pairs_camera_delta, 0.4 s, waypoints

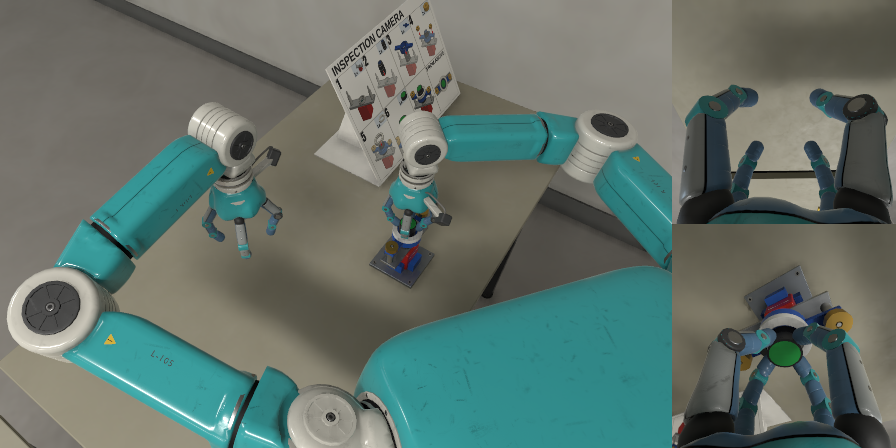R 139 -1 985, 1 62 78, -95 -23 19, 27, tips 0 -19 123, 20 0 123, 0 21 123, -20 0 123. L -150 14 854, 0 62 78, 99 -12 9, 67, tips 0 40 123, 40 0 123, 0 -41 124, -40 0 123. Camera 897, 0 -62 -78

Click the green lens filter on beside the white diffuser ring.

R: position x=-1 y=+0 z=+1 rotation rx=+0.4 ry=+12.2 rz=+15.9 grip=-15 thumb thumb_x=+0 thumb_y=+14 thumb_z=-7 index index_x=-19 index_y=+0 index_z=-10 middle middle_x=+2 middle_y=-19 middle_z=-10 ring ring_x=+18 ring_y=+0 ring_z=-8 | L: position x=+0 y=+0 z=+0 grip=+1 thumb thumb_x=+0 thumb_y=+0 thumb_z=+0 index index_x=+0 index_y=+0 index_z=+0 ring ring_x=+0 ring_y=+0 ring_z=+0
